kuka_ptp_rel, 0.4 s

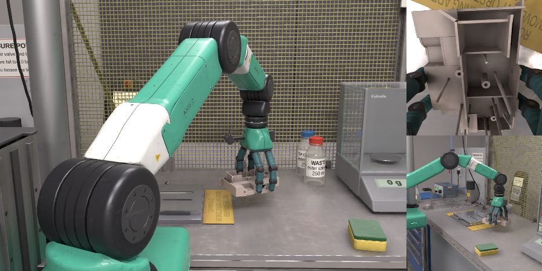R joints -66 54 63 0 63 -46, 314 569 65, 0 0 -100, -38 93 0, 91, tips 19 -56 147, 18 51 147, -18 52 147, -18 -54 146. Torso joints 830. Camera 207 -488 415, -3 98 -21, 100 3 -1

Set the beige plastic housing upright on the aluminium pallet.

PTP_REL {A1 -1.44, A2 -2.54, A3 1.61, A4 0.01, A5 0.92, A6 1.43}
GRIP(76.3)
SET_thumb({thumb_x 0.0, thumb_y -2.1, thumb_z 1.0})
SET_index({index_x 0.0, index_y 3.0, index_z 1.0})
SET_middle({middle_x 0.0, middle_y 3.0, middle_z 1.0})
SET_ring({ring_x 0.0, ring_y -1.5, ring_z 1.1})
